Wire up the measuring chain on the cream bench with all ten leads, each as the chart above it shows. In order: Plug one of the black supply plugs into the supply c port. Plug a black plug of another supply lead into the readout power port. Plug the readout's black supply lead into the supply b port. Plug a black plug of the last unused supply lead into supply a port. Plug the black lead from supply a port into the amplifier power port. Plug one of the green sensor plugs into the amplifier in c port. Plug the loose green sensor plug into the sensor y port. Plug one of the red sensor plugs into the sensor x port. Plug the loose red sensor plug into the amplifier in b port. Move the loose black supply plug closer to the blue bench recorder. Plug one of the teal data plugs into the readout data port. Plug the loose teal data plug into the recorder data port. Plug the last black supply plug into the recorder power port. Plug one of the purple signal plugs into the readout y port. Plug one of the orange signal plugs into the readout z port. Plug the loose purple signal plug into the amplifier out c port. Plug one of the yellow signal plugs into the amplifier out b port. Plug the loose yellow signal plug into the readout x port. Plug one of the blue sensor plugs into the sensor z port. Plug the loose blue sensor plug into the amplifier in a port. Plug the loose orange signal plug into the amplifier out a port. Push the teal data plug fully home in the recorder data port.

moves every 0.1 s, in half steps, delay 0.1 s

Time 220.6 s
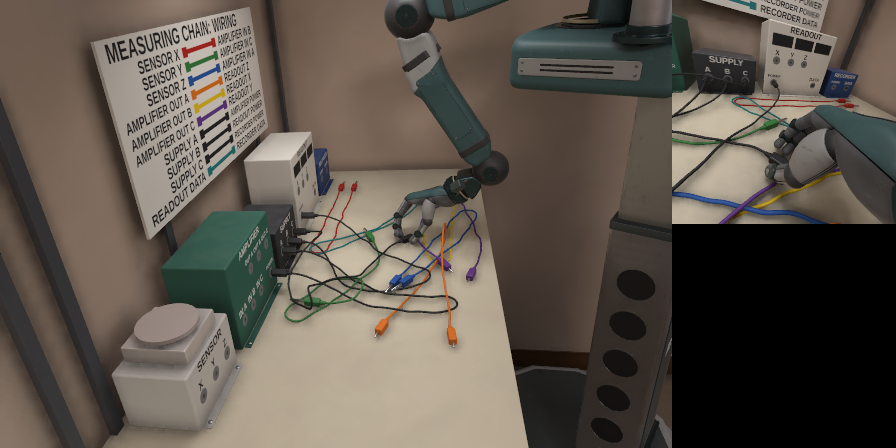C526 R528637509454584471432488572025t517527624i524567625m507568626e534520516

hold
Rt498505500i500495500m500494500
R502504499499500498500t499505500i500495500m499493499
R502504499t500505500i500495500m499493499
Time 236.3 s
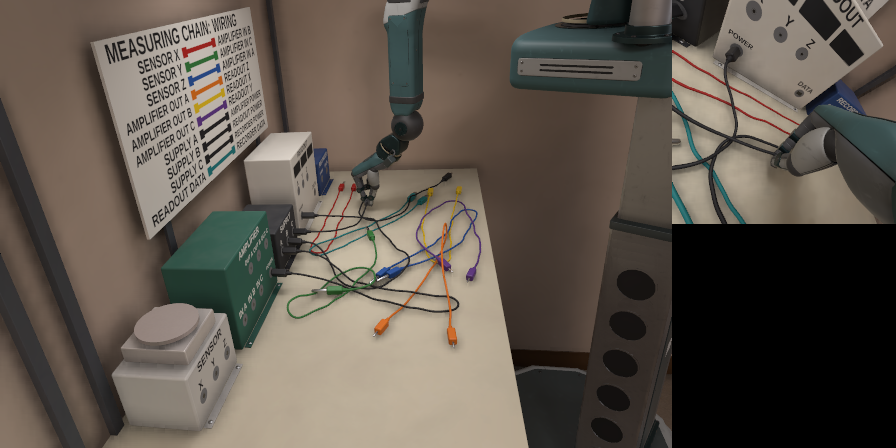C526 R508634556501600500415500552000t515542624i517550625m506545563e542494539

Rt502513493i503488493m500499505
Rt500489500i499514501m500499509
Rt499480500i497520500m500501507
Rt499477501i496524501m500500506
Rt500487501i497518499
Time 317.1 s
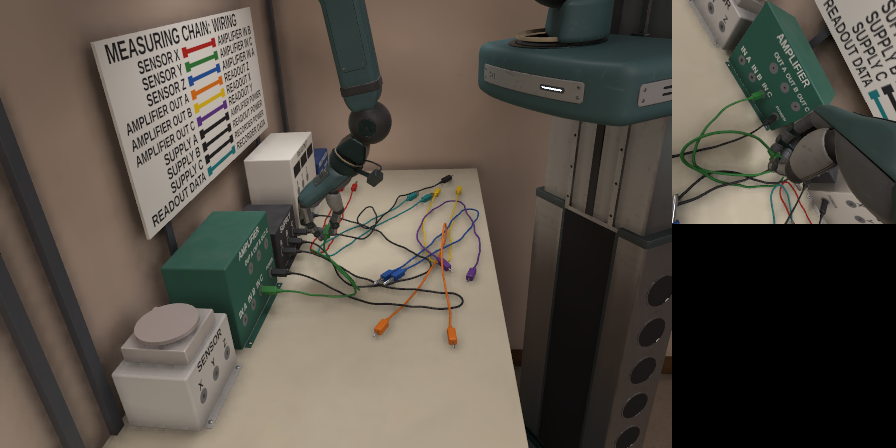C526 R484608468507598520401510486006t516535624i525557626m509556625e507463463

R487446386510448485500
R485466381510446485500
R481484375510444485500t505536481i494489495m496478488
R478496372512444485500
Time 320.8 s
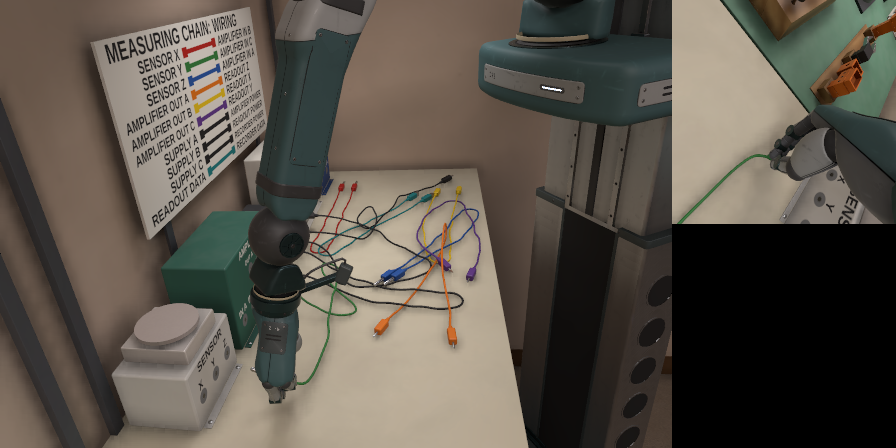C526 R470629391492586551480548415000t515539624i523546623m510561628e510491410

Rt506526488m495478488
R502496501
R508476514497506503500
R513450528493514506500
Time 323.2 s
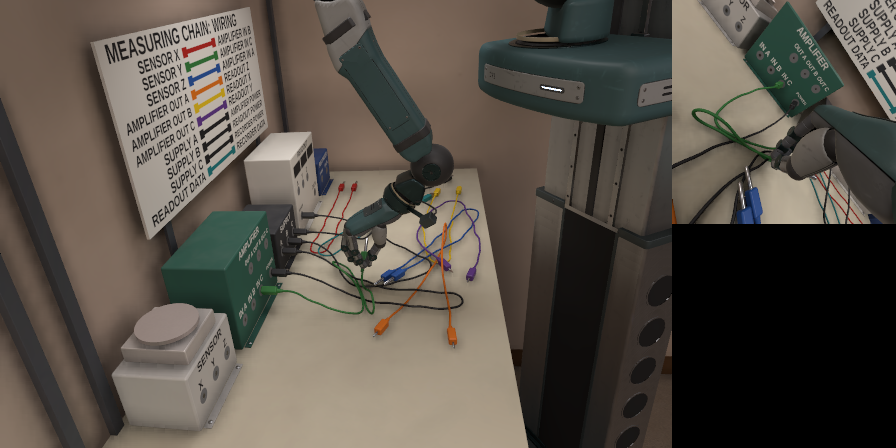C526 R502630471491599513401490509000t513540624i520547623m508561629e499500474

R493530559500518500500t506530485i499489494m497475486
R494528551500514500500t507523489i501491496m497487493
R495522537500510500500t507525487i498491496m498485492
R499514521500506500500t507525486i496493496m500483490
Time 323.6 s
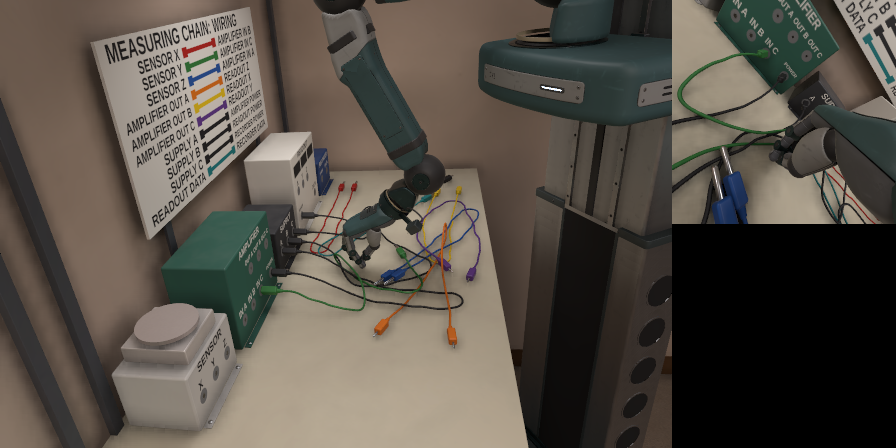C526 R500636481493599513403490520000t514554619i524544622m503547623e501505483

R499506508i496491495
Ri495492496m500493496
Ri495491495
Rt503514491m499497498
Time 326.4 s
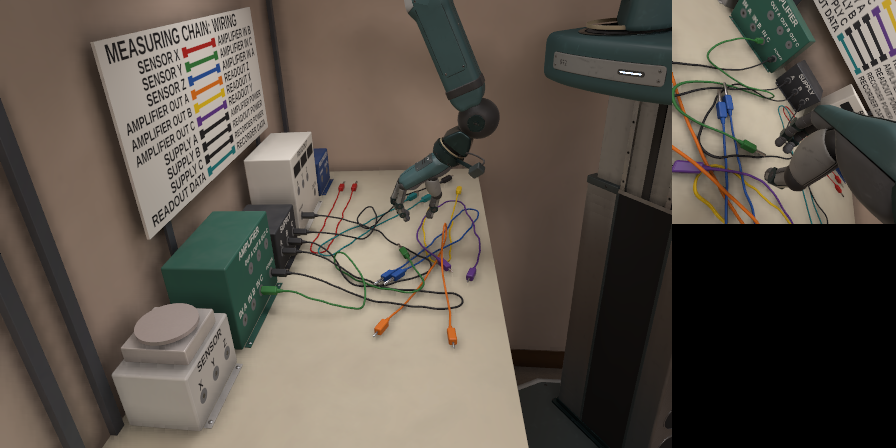C526 R533617495501598519401499511033t515523624i524570625m506571625e536481495

hold
hold
hold
hold
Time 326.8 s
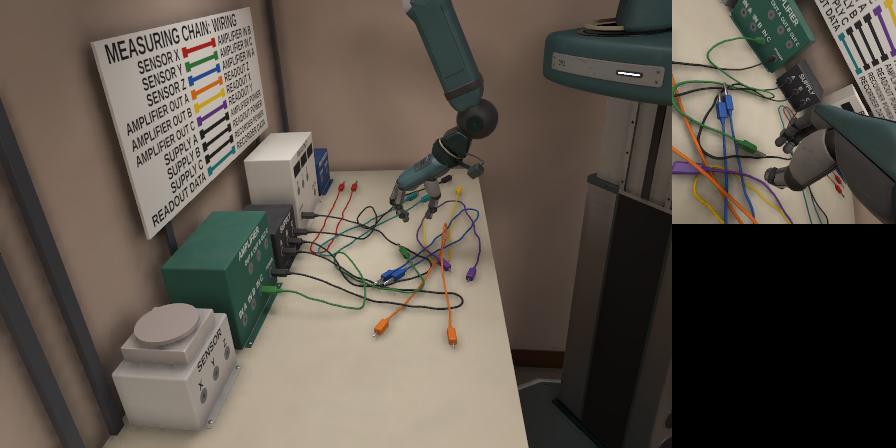C526 R532617495501598519401499511033t515523624i524570625m506571625e536481495

hold
R496514494498500499500t501502500
R491528490496500500500t501511498i500496500m500495499
R486538486496500500500t500503500i500497500m500497500
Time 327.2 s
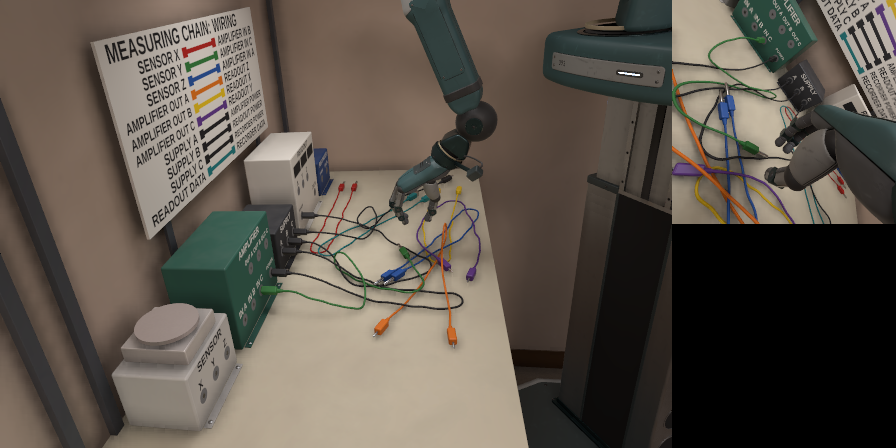C526 R531620493501598518401499511028t515526624i524569625m506570625e534484494

R483542483496500500500t501511497i499495499m500494498
R485540484496500500500t500498500i500501500m500501500
R490532488496500499500t500496501i500501501m500501501
R495518492
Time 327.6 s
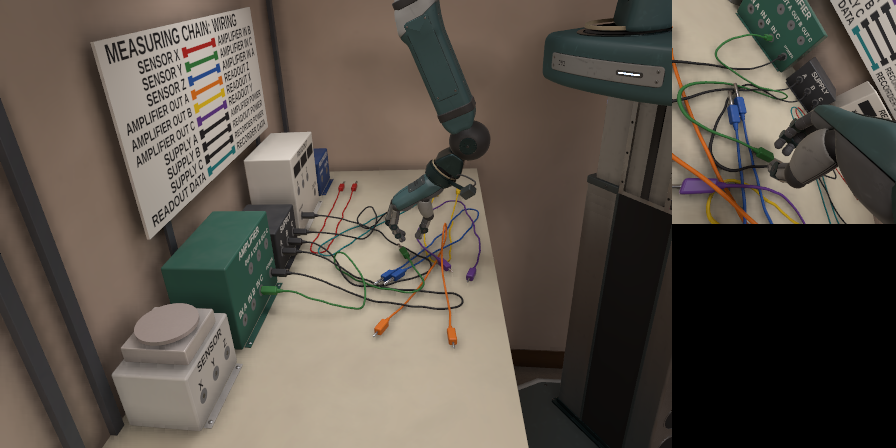C526 R528629490502599514401500511023t515529624i523568625m506567625e532492491

R497506497
hold
hold
R490508503t500499500
R482516504
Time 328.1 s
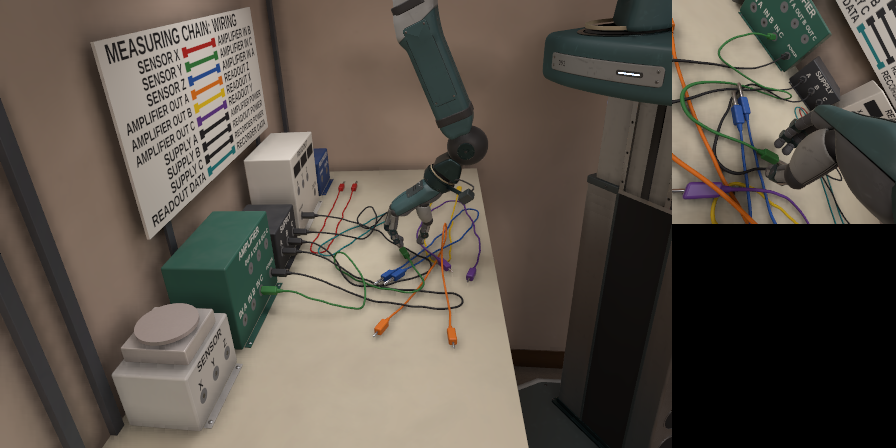C526 R527630490502599514401500511026t515526624i523568626m506568626e532493491

R482524504
R486528503
R493526502
R497522501
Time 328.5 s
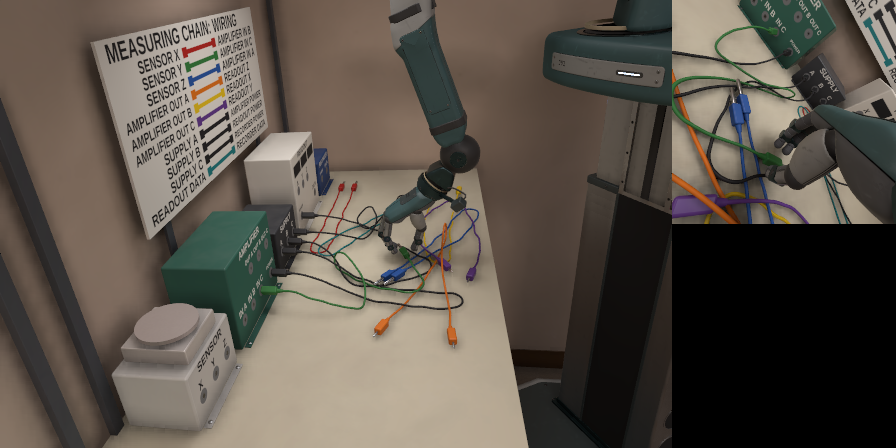C526 R524635491502599514401500511027t515526624i523568626m506568626e531498491

R500512500
hold
R500506500t500511500i500493500m500489500
hold
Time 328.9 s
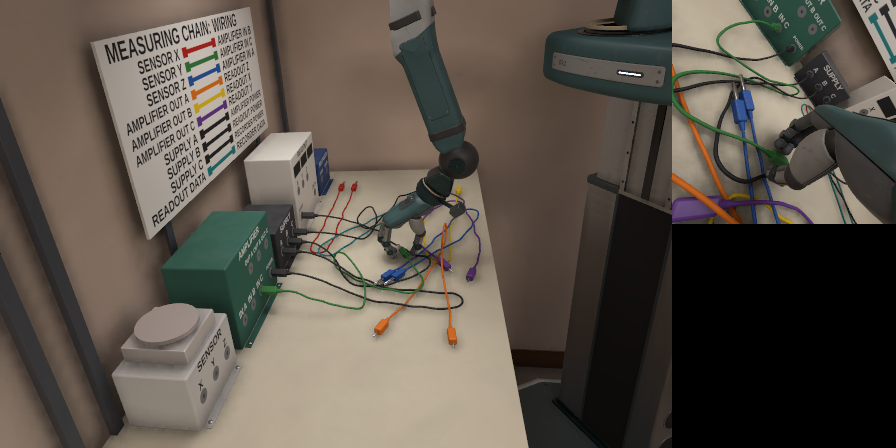C526 R524637491502599514401500511026t515526624i523567626m506567626e531499491

Rt500505500i500493499m500494499
Rt501502499i500497499m500498499
Rt502516495i499491497m500492496
Rt504529488i498486495m499486493
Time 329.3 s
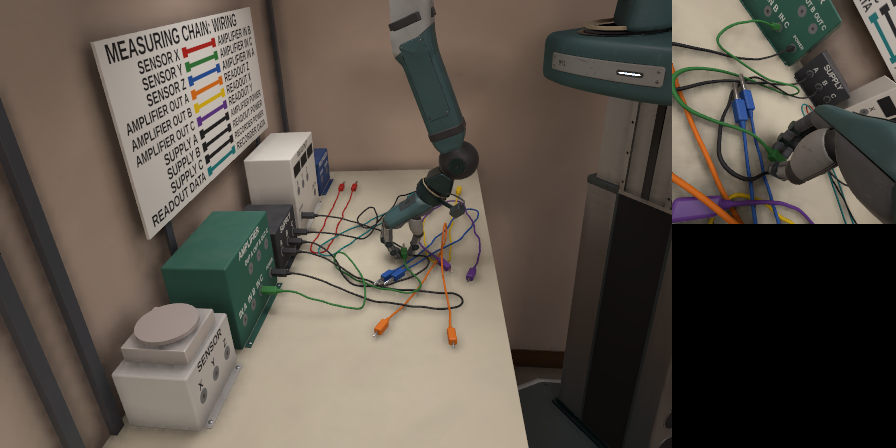C526 R524637491502599514401500511012t514532624i523560625m506559625e531499491

Rt505537482i497482493m499482491
hold
Rt505534483i497484493
Rt505531485i498486494m495484492
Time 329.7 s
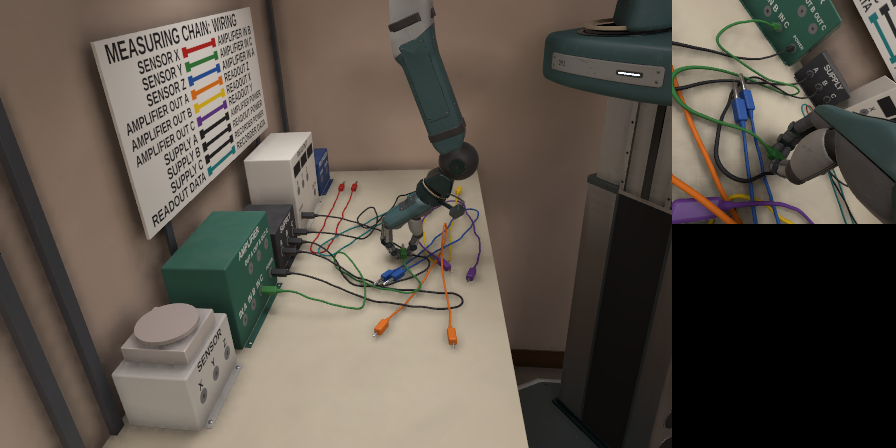C526 R524637491501599514401500511007t514535624i523557625m510558625e531499491

Rt504527488i498489495m495486493
Rt504523490i498491496m497488494
Rt503520492i498492497
Rt503520493m499489495
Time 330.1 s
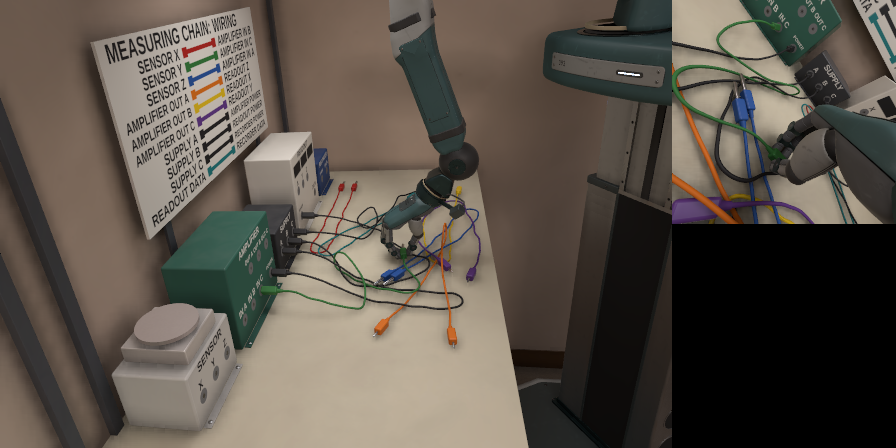C526 R524637491501599514401500511008t514535624i523557624m507558625e531499491

hold
Rt502521492i499491497
hold
hold
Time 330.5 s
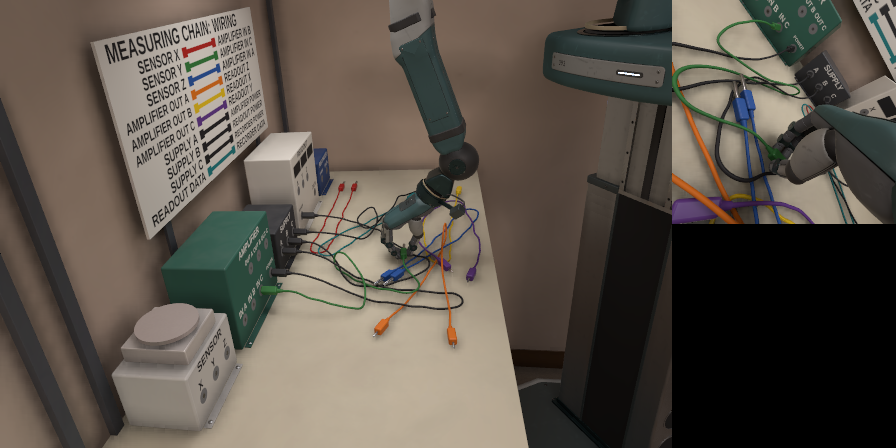C526 R524637491501599514401500511008t514535624i523558625m506558625e531499491

Rt502523491i498490496m500488494
R500502500
hold
hold
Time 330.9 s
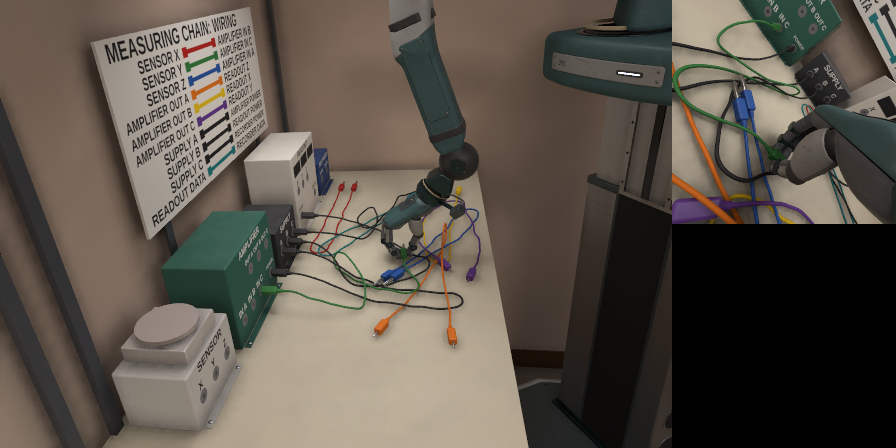C526 R524637491501599514401500511008t514535624i523557624m507558625e531499491

hold
Rt502522491m498489495
hold
hold
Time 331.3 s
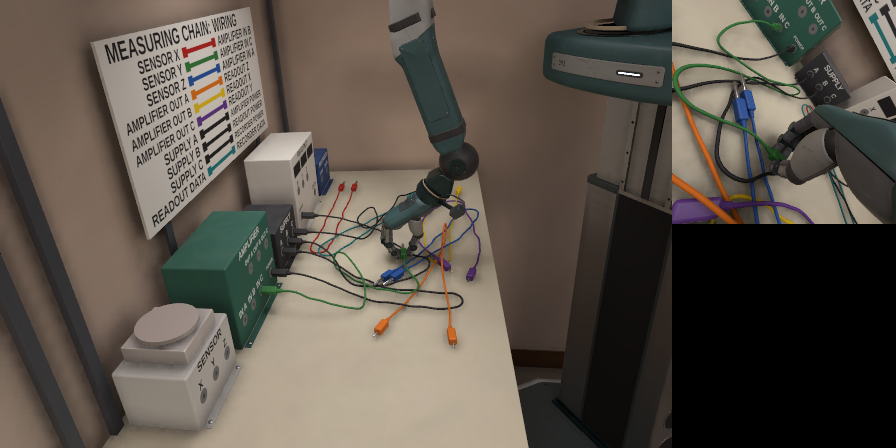C526 R524637491501599514401500511008t513535624i522557624m507558625e531499491

hold
Rt503523491m499488494
Rt503524491
hold
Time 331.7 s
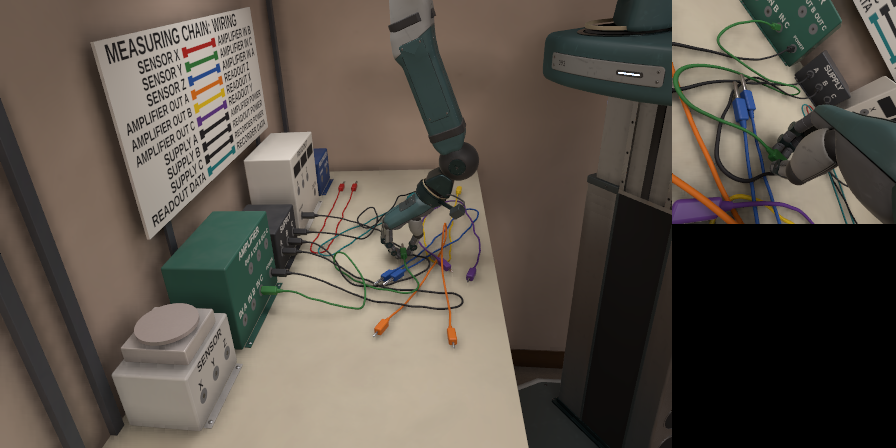C526 R524637491501599514401500511008t513535624i522557624m506558625e531499491

Ri499490496
hold
hold
Rt503523491
hold
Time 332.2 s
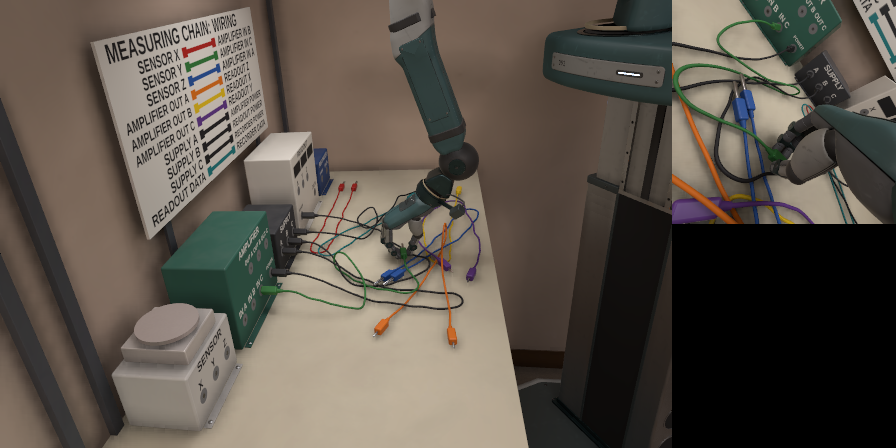C526 R524637491501599514401500511008t513535624i523557624m506558625e531499491

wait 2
Rt502522492i499491497
hold
Rt505523491
hold
Rt505522492m500488495
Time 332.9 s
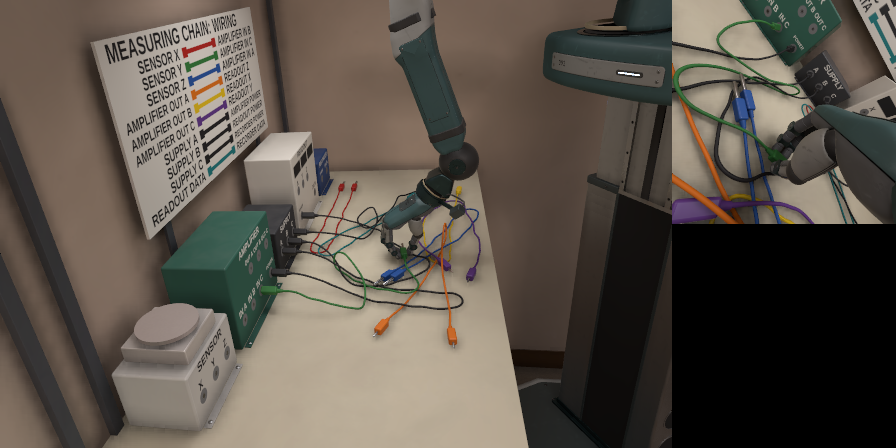C526 R524637491501599514401500511008t512534624i523557624m506558625e531499491

hold
hold
R500486500t504521492
R500468500
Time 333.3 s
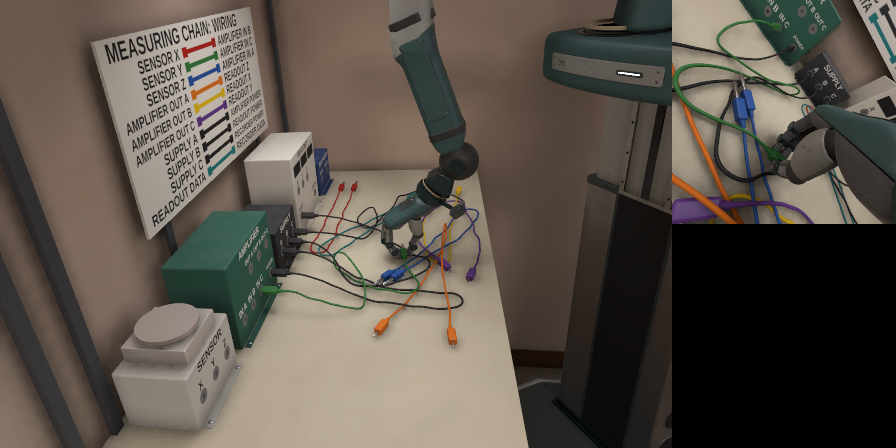C526 R524637491502599514401500511008t514534624i524557625m507558626e531498491

R500456500t503519493i498492497m498490495
R500450500
R500452500t503518494
R500458500t503519493
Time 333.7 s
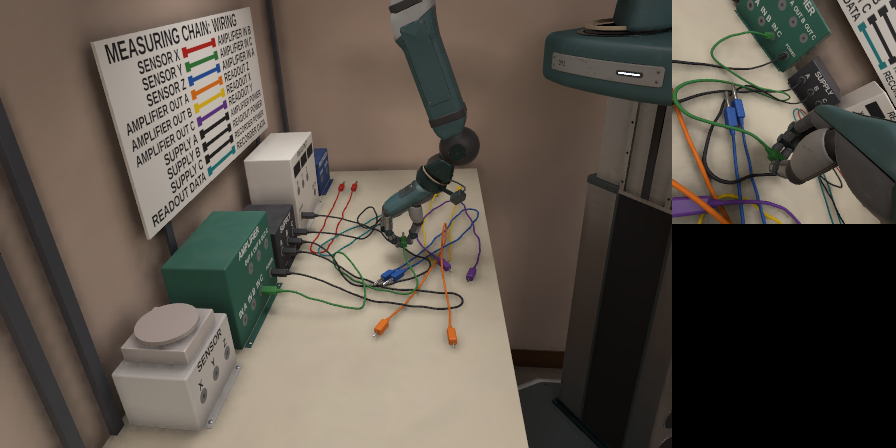C526 R524627491501599514401500511008t514534624i523558625m506558625e532488490

R500474500t503521493i499491497
hold
hold
hold
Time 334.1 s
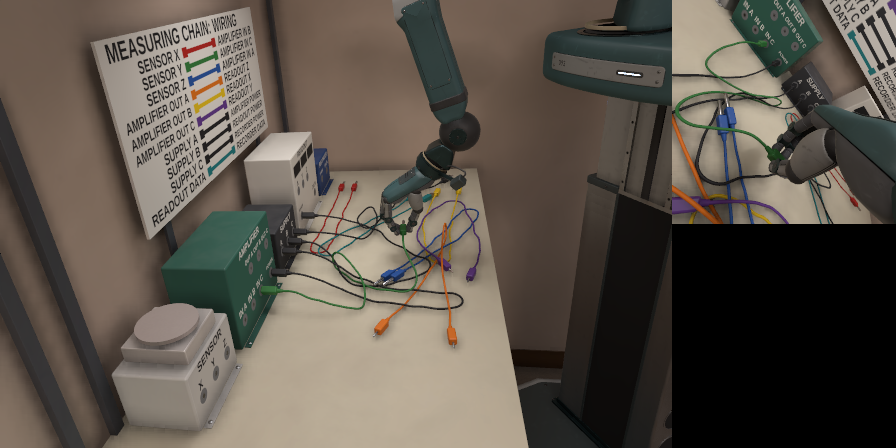C526 R524623491501599514401500511008t514535624i523558625m506558625e533484490

Rt501518493m500491496
Rt501517494i499491497 B507500500
Rt501516494i499492497m500492496 B520500500
Rt501515495m499492497 B535500501
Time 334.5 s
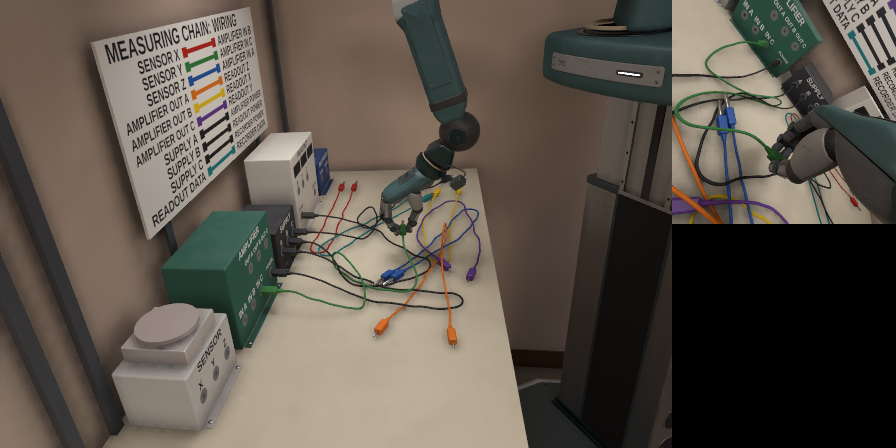C526 R522623490501599514401500511008t514534624i524558625m507558626e530484489

Ri498493498 B547500502
B552500502
B550500502
Rt501514495m499492496 B542500502
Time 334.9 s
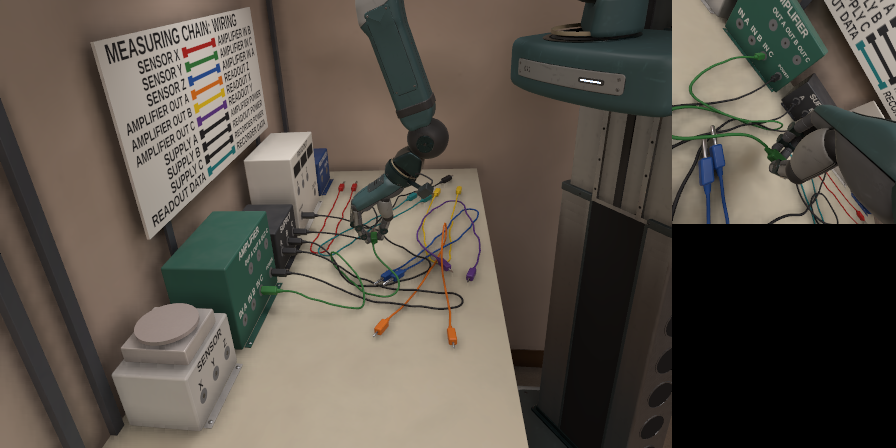C526 R502623483502599514401500510009t514534624i523558625m507558626e510484481

Rt501513496i499494498m499493497 B529500501
B513500500
R504498501m500493497
hold
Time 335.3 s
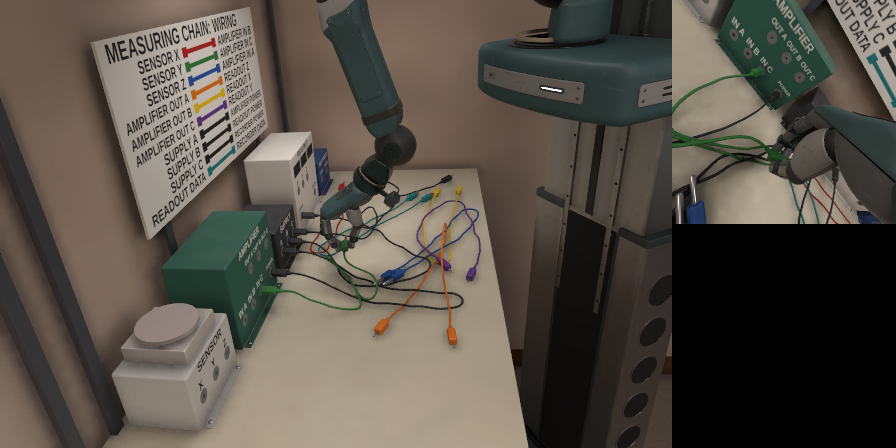C526 R493623479502599514401500510009t513534624i523558625m506558626e502484478

hold
hold
hold
Rt501513496
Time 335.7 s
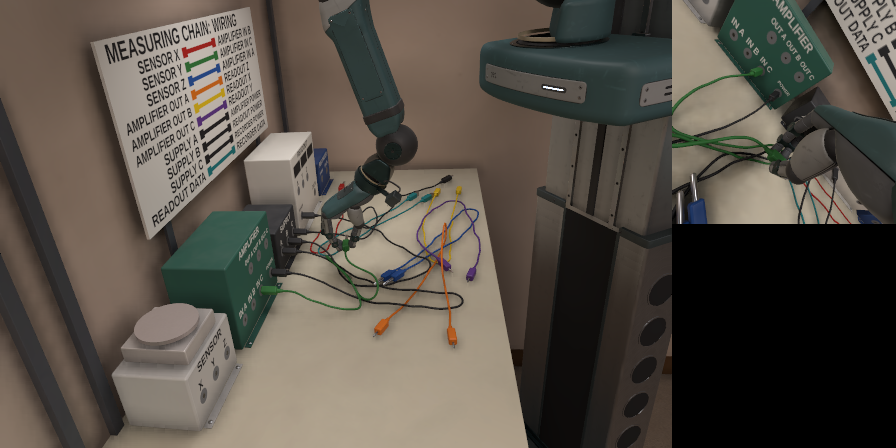C526 R493623479502599514401500510009t513534624i523557625m507558626e502484478

Rt501512496
hold
hold
R500500500500500500500
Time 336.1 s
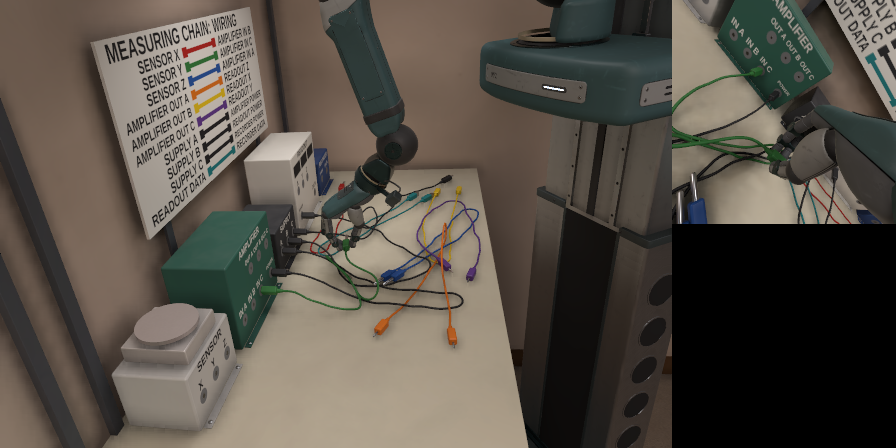C526 R493623479501599514401500510009t513534624i523557625m507558626e503484478

R498494493501496498500t501515495i499494497
R493476474502486494500t501516495i499493497m499492496
R484456451505474491500t502517495
R478438429509462488500t502519494i499493498m499490495
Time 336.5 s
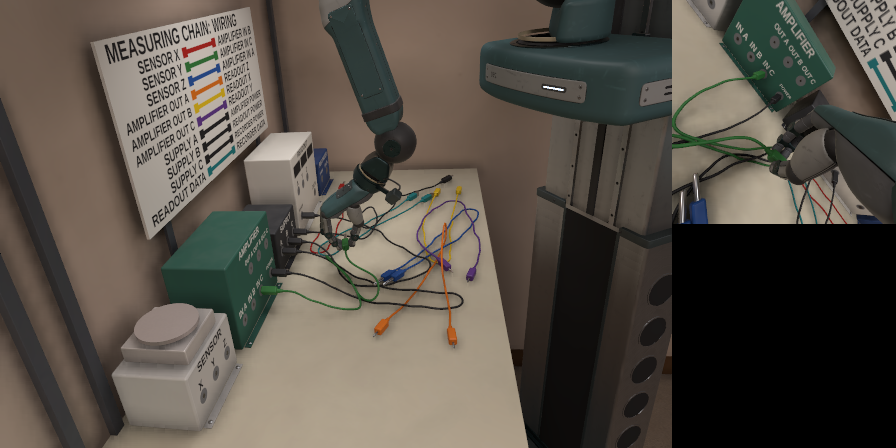C526 R492619475503599516400503503008t513534624i523556624m507559626e503478472

R475428414510454485500t502519493m499489495
R473428402510450485500t502518493
R473438398512448485500t502516495i499493498m499490496
R472454393513446483500t502514495i499494497m499491496
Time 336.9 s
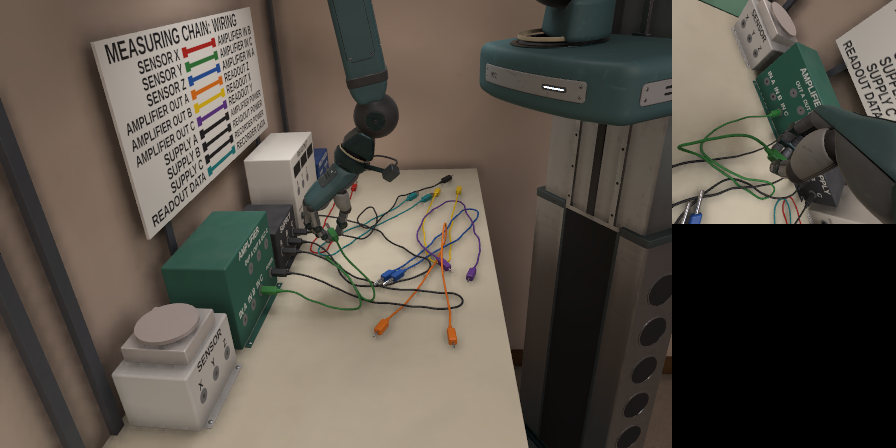C526 R487604457506597525406514469008t513535624i523557625m507559626e510459454

R472472389513446483500t501514496
R473488385514444486500t501513496m500492496
R474500383514444486500t502515495
R474510383514448486500t502518494i499492498m500491496
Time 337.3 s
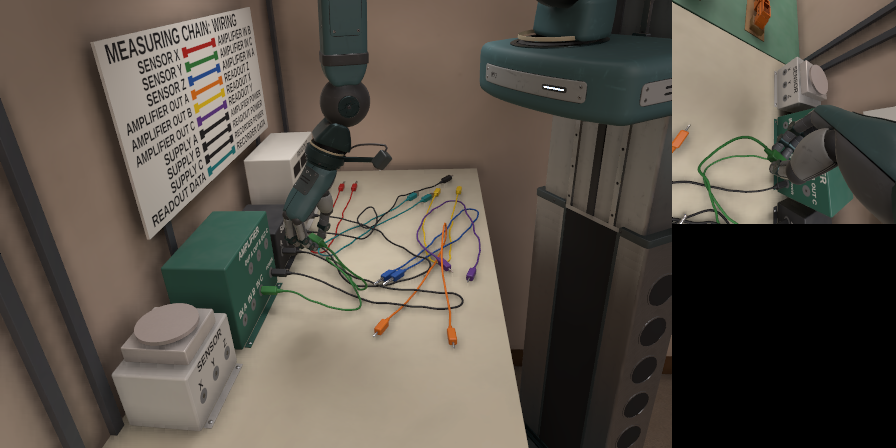C526 R481599435503593538429529436009t513534624i523557625m507558626e514455438

R473522385513450488500t502519494
R472538389513452488500i498492497
R472552393512454490500t502517494i498493497
R472564399510458491500t502514495i499494497m499492496
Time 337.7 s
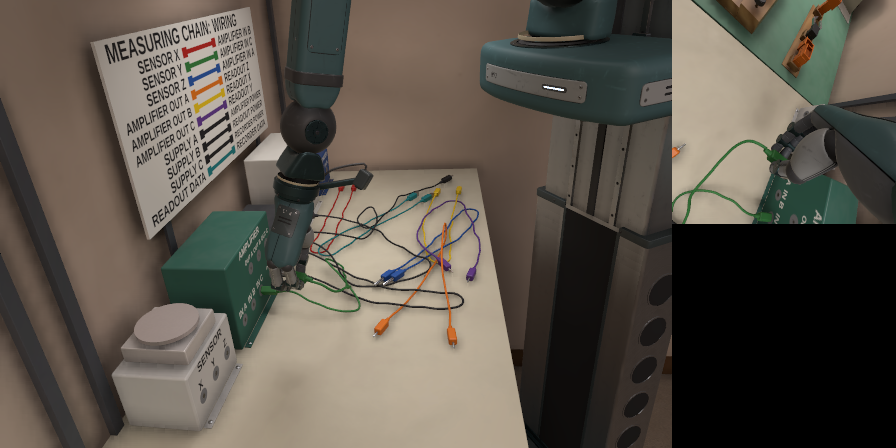C526 R474605412496588547461542418008t513534624i523557625m507559626e513466423

R472568410509464493500t502513496i499495498m499493497
R471566431507472494500
R468558454506484496500t503517495i499493498m499491497
R466550476t503518494m499491496
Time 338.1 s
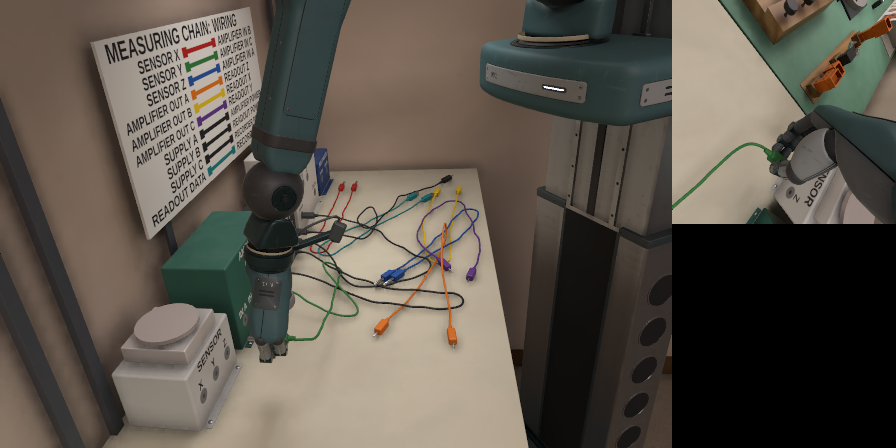C526 R467620395490585552484550415009t513534624i523557625m507559626e510485414

R467542492t503517494
R472534500499502502500t502515495m499491496
R480524501t502513496i499494498m499492497
R489512500i499495498m499493497
